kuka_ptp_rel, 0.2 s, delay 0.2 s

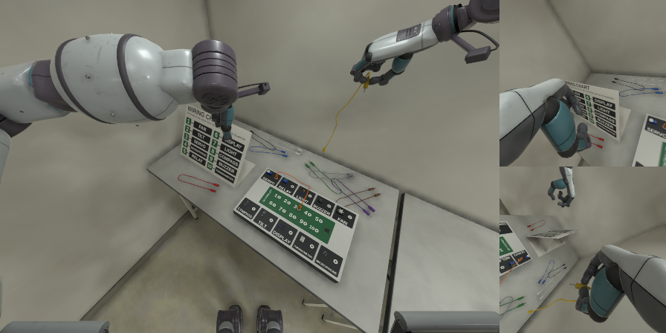R joints 109 75 -83 107 103 -57 -44, 672 -365 501, 40 -10 -91, 36 93 6, 0, tips 24 43 133, 28 69 136, 9 56 79. L joints 102 42 -85 130 57 -105 103, 565 83 388, 0 0 -100, -94 -34 0, 9, tips 24 -37 133, 26 -80 135, 8 -54 93. Torso joints 546. Base. Head 0 51. Camera 134 0 740, 63 0 -78, 0 -100 0

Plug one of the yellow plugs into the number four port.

L: GRIP(9.8)
